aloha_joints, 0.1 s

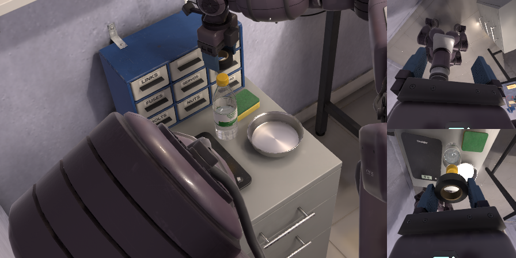R joints 10 82 -6 81 84 -79 20, 491 -673 886, 0 1 -100, -42 -91 -1, 61. L joints 157 26 -125 128 133 -30 87, 388 -29 1052, 0 0 -100, 0 -100 0, 94. Torso joints 205. Camera 265 300 1759, 21 -63 -75, -97 -20 -10
[2.739, 0.454, -2.184, 2.240, 2.329, -0.529, 1.519, 1.00, 0.171, 1.431, -0.112, 1.415, 1.458, -1.386, 0.345, 0.64, 0.205]

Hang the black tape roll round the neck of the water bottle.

[2.739, 0.454, -2.184, 2.240, 2.329, -0.529, 1.519, 1.00, 0.197, 1.384, -0.150, 1.383, 1.416, -1.359, 0.333, 0.53, 0.205]
